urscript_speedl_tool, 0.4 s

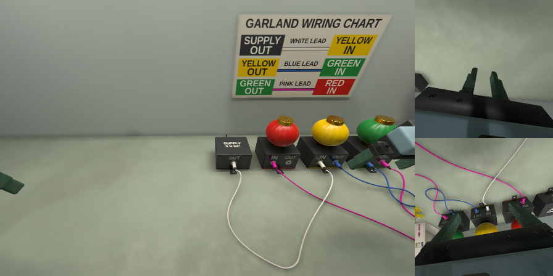R 409 280 290, -1 93 38, -100 -1 -1, 110. L -379 251 203, 4 96 26, -99 0 17, 30. Base. Camera 1273, 0 58 82, 100 0 0

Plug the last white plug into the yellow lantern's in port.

halt
